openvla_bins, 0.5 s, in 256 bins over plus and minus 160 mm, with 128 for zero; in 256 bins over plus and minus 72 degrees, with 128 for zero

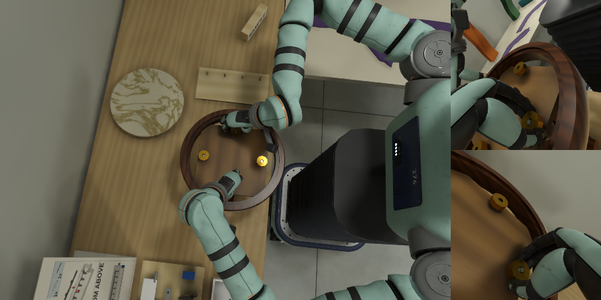R 29 -53 899, -1 27 96, -97 -25 6, 21, tips 11 22 104, 20 56 105, 5 55 104. L 13 98 859, -2 25 97, -57 79 -22, 21, tips 14 -21 104, 19 -55 105, 5 -55 105. Base. Camera 1841, 2 -25 -97

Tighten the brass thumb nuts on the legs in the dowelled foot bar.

128 128 127 129 131 140 19 128 128 128 128 129 129 128 128 128 128 128 128 128 131 140 22 127 128 128 129 127 128 128 127 128 128 128 128
